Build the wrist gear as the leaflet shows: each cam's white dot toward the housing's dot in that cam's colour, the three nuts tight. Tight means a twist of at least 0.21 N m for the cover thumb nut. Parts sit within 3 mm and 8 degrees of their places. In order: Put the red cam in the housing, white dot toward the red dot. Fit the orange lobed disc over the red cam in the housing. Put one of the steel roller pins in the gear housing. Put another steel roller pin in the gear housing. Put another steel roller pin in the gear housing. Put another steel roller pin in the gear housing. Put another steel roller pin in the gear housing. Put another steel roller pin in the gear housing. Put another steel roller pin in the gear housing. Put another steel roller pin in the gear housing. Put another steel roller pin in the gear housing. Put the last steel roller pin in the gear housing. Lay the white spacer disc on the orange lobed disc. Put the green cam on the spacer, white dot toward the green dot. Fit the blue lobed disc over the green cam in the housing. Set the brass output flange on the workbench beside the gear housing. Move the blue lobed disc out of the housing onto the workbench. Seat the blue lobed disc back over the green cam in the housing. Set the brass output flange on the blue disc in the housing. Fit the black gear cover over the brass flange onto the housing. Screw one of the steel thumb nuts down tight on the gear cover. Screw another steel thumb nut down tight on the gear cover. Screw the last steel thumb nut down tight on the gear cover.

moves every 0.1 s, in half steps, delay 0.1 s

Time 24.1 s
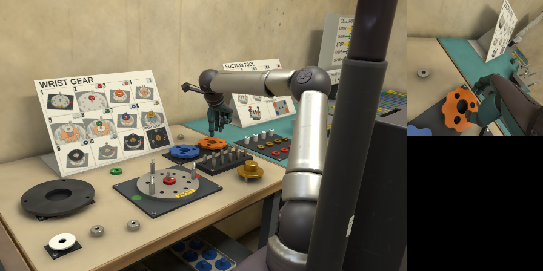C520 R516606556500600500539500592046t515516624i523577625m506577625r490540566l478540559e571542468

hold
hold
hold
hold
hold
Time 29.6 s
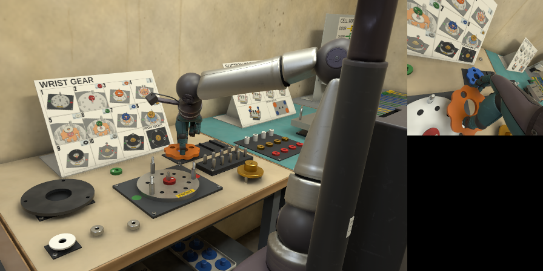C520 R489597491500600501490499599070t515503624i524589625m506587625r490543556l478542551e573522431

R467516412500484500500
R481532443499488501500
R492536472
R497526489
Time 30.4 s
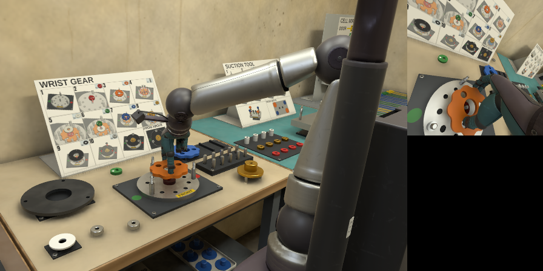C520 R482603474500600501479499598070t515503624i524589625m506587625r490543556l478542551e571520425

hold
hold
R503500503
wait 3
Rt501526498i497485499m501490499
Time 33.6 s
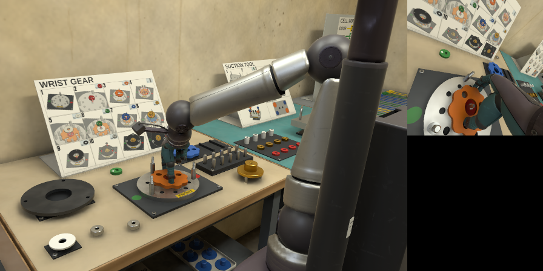C520 R482611475500600500478500598070t514503624i523589625m506588625r490543556l478542551e567520427

R503508500
R503506500
hold
hold
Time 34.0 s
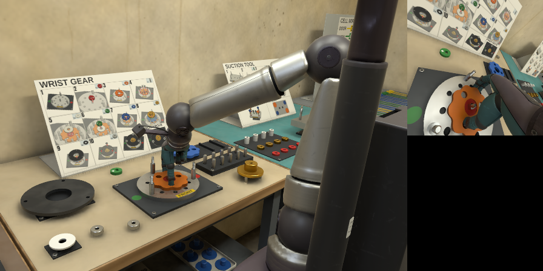C520 R482613475500600500478500598070t514503624i523589625m506588625r490543556l478542551e567520427

Rt503526498i498485500
hold
hold
Rt501513500i499492500m501495500
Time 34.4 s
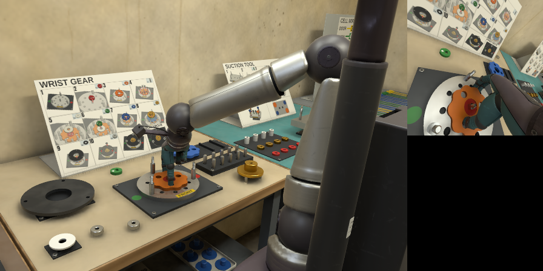C520 R482613475500600501478499598070t515503624i523590625m506588625r490543556l478542551e567520427

Rt499500500i500499500m500500501
Rt499498500i500502500m500502500
Rt499496500i500504500m500505500
Ri500504500
Rm500505500
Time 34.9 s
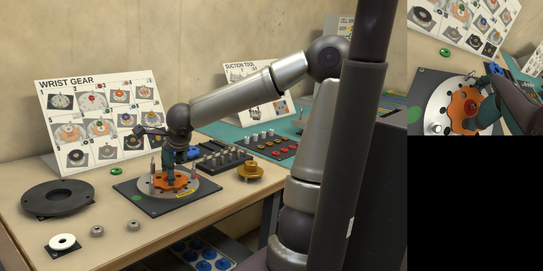C520 R482613475500600501478499598075t515500624i524592625m506588625r490543556l478542551e567520427

Rm500504500
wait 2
Rm500502501
R503492500t500499500
R503476500
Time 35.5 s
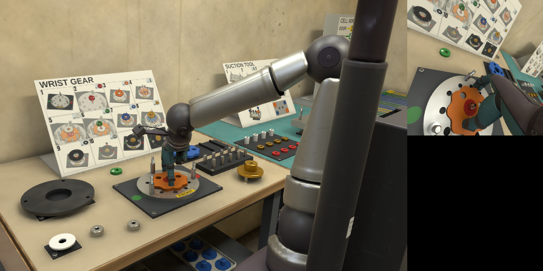C520 R482613475500600501478499598080t514499624i524594625m506593625r490543556l478542551e567520427

R503456503t499499500
R506432506500498500500t499500500i500501500r500499501l500499501e526498478
R517424520501496501500t500501500r500499502e549506508
R536430543503496500500t501502500i499500500r500498506l501498505e572516536
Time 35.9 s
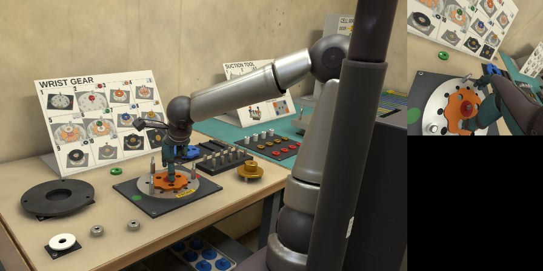C520 R482607475500600500478500598082t514498624i524594625m506594626r490543556l478541551e568520424

R557448567504494501500i500499500r500499504l501499504e582524549
R571470584504494501500r500498507
R578486591504494501500l500500502
R578496594504494501500r500499504
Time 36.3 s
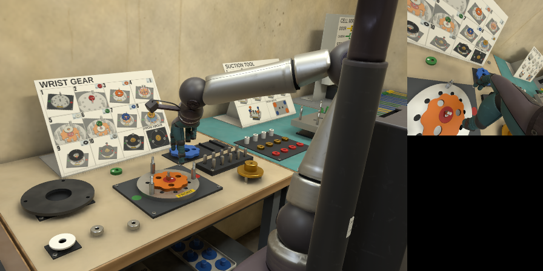C520 R489598484499600502475498597080t515500624i524594625m506594626r490541561l479540555e581523430

R577500593504494501500l500500502
R574502587504494501500r500500501l500500502
R564512574
R549526556503496500500l500500502
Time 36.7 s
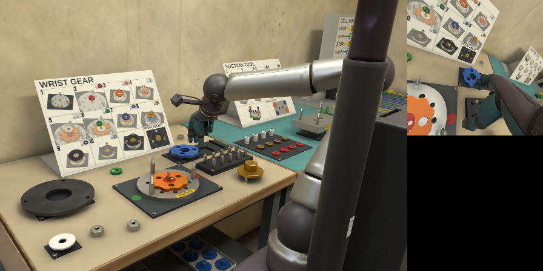C520 R502597500498600504472496596079t515500624i524594625m506594626r490540565l478540557e592528435

R531530534
R515522516
hold
hold
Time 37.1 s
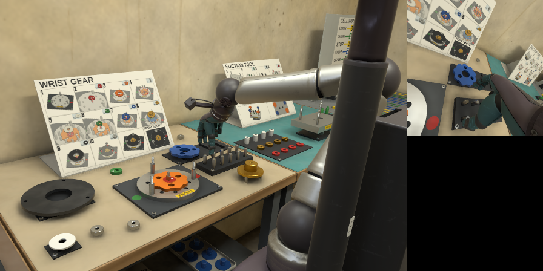C520 R508601508498600505470495595079t515500624i524594625m506594626r490540566l478539559e596530437

hold
hold
R499500501t500513500i500487500m500489499
R496502504
R496504504t500512500i500487500m500489500
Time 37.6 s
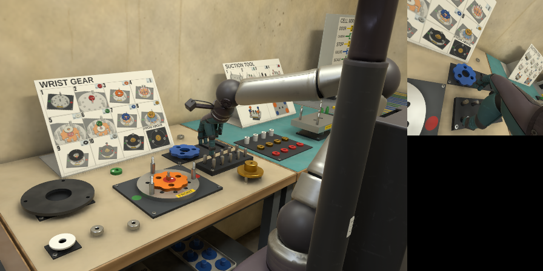C520 R508602508498600505470495595068t515505624i524587625m506589625r490540566l478540559e596530437

R497506503t500510500i500488500m500488500e499502507
R500510500t500510500i500488500m500488500e500502506
R501516499t500509500i500488500m500488500e500502506
R501524499t500509500i500489500m500488500e496500504
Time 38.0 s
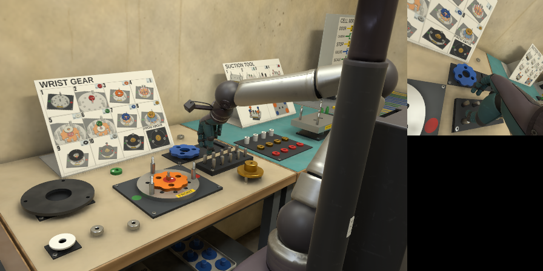C520 R508603508498600505470495595039t515519624i524572625m506574625r490540566l478540559e595530439

R501532499t500510500i500495500m500490500e493500504
R500534500t500509500i500496500m500495500e491498506
R501530499t500504500i500498500m500497500e491498506
R499520499t500500499i500499500e494498503
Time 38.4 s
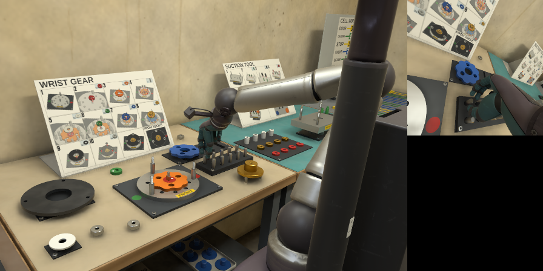C520 R508608509498600505470495595019t515529625i524564625m506564625r490540566l478540559e594531439

Rt501506498i499496499m500495499r500500499l501500499e497498500
Rt501500500i499500500m500499500r499500500l501500500
R501500499t501507499i499497499m500497499r500500499l501500499
Rt501512496i499494498m500495497r500500498l500500498
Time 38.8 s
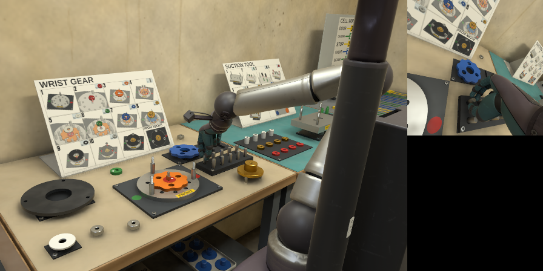C520 R508610508498600505470495595014t516532624i523561625m506561625r490540565l479540559e593530440

Rt499499500i501501500m500502500r500500501l500500501
Rt499499502i501499501m500497501
Rt499496502i501502501m500501501l500500501
Rt500504499i500498499m500497499r500501498l500500499
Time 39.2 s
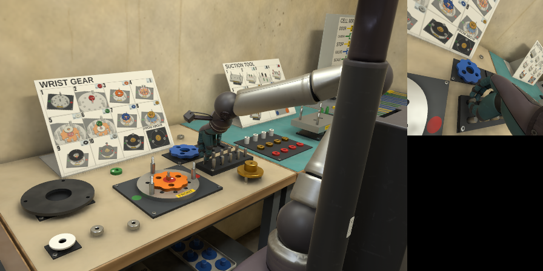C520 R508610508498600505470495595011t515534624i524560625m506559625r490540566l479539560e593530440

Rt501512496i499494498m500494497r500500497l500500497
Rt500504501i500497501m500497501r500500501l500500501
Rt500496501i500503501m500503501r500500502
Rt500500499i500501500m500502500r500500501l500500501
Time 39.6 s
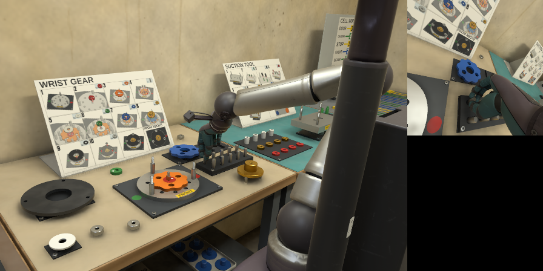C520 R508610508498600505470495595005t515537624i524558625m506556625r490540565l478539559e593530440

Rt501506497i499499498m500499498r500500497l501500497
Rt501512496i499493498m500493498l501500497
Rr500500497
Rt500509498r500500497l501500498
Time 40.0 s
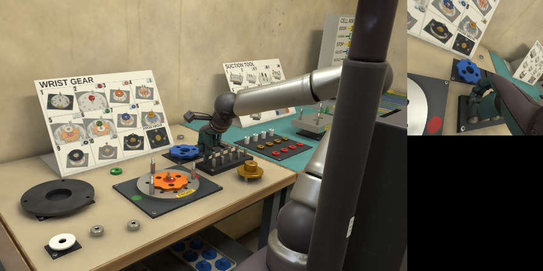C520 R508610508498600505470495595003t516539623i523559625m506556624r490540563l479539557e593530440

Rl501500498
Rm500497499r500500497l500500498
Rr500500497l500500498
Rl500500498
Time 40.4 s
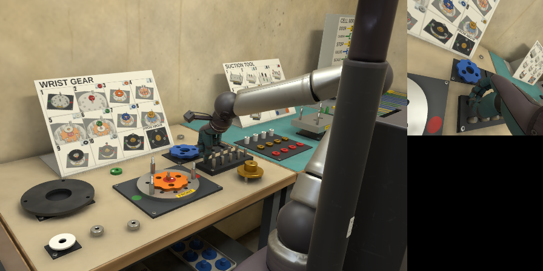C520 R508610508498600505470495595003t515539623i524558625m506555625r490540560l479540555e593530440

hold
R501496499m500496498r500501498l500501498
R501484499
R500468497501498501500
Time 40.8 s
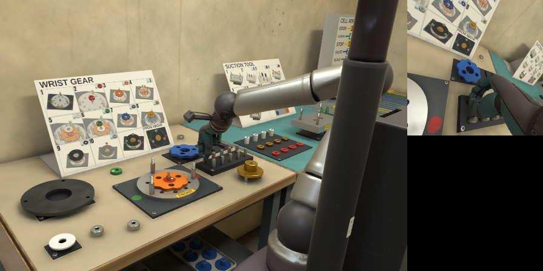C520 R508610508498600505470495595003t515539623i524558625m506555625r490540558l479540552e593530440

R494448489501496501500t501509497r499501499l500501499
R488438473500492500500e520504489
R472448446500488500500e516500487
R458466420499486499500r500502499e506498486
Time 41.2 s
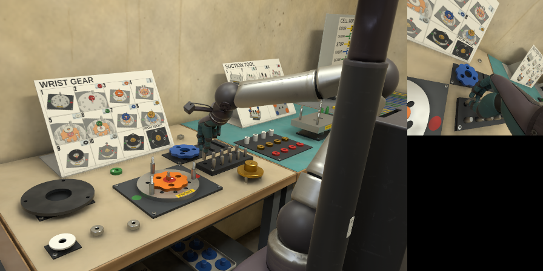C520 R507602506498600506467494594003t516539623i524558625m506555624r490541556l478541551e595530438

R449484402500484500500e496492484
R447494398500484500500e492492486
R451500402500486500500
R458506415499486499500
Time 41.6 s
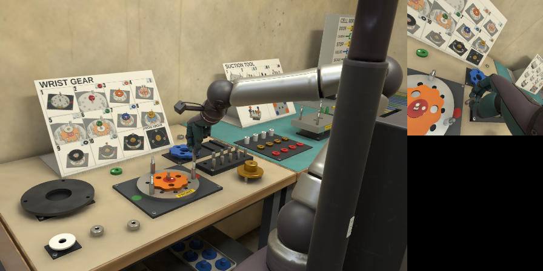C520 R498599491498600506459494591003t516539623i524558625m506555624r490543556l478541551e595529435

R469518437
R481528460500492500500
R490526482
R497514491499498501500
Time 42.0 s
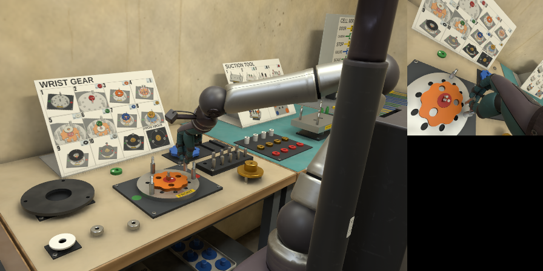C520 R493602481498600505454494589003t516539623i524558625m506555624r490543556l478541551e593528434

R500504497
hold
hold
hold
R503500500504500504500
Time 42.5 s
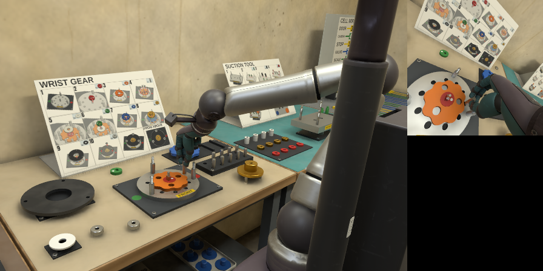C520 R493603480497600505454495589003t516539623i524558625m506555624r490543556l478541551e592528434

R504502499507500507500
R504508499
R503510497
R501512499
